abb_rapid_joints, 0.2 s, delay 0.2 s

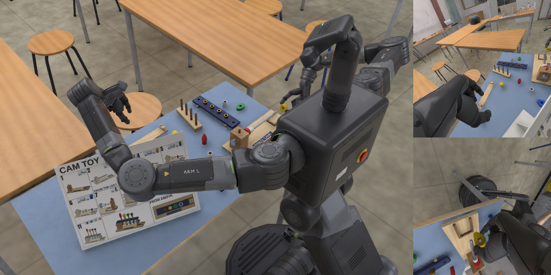R joints 71 81 -96 99 -53 66 -38, 356 -316 830, 37 82 -43, -74 -2 -68, 15, tips 16 25 124, 15 67 126, 7 44 65, -10 42 58, -21 40 53. L joints 84 56 -61 69 110 -83 -20, 536 329 1051, -22 -26 -94, -77 64 0, 23, tips 15 -21 124, 15 -73 125, 6 -43 74, -10 -40 66, -22 -39 60. Torso joints 280. Base. Camera -320 740 1878, 52 -46 -72, -67 -74 0
T_ROB_R: MoveAbsJ [71.2,80.6,-95.8,99.4,-52.8,65.6,-37.6], vmax, fine, tool0;
T_ROB_R: g_MoveTo 15.3;
T_ROB_R: Set_thumb [15.9,25.2,124.2];
T_ROB_R: Set_index [14.7,67.1,125.7];
T_ROB_R: Set_middle [6.6,43.9,65.1];
T_ROB_R: Set_ring [-9.7,41.9,58.4];
T_ROB_R: Set_little [-21.1,40.5,53.1];
T_ROB_L: MoveAbsJ [84.1,56.3,-60.9,69.2,110.1,-82.9,-20.3], vmax, fine, tool0;
T_ROB_L: g_MoveTo 22.9;
T_ROB_L: Set_thumb [14.6,-20.6,124.0];
T_ROB_L: Set_index [14.8,-73.4,125.3];
T_ROB_L: Set_middle [6.5,-43.5,73.7];
T_ROB_L: Set_ring [-9.8,-39.8,66.1];
T_ROB_L: Set_little [-21.6,-39.0,59.9];
Set_torso [280.1];
Set_base [0.0,0.0,0.0];

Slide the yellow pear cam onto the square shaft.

T_ROB_R: MoveAbsJ [70.5,79.5,-95.9,98.6,-53.2,63.7,-38.6], vmax, fine, tool0;
T_ROB_R: g_MoveTo 0.1;
T_ROB_R: Set_thumb [16.7,30.4,123.0];
T_ROB_R: Set_index [15.8,61.3,124.1];
T_ROB_R: Set_middle [6.6,43.7,66.2];
T_ROB_R: Set_ring [-9.8,41.7,58.6];
T_ROB_R: Set_little [-20.8,40.4,53.4];
T_ROB_L: MoveAbsJ [84.1,56.3,-60.9,69.1,110.1,-82.9,-20.3], vmax, fine, tool0;
T_ROB_L: Set_index [14.8,-73.3,125.3];
T_ROB_L: Set_middle [6.4,-43.8,73.2];
T_ROB_L: Set_little [-21.3,-39.0,59.5];
Set_base [-0.1,0.1,0.0];
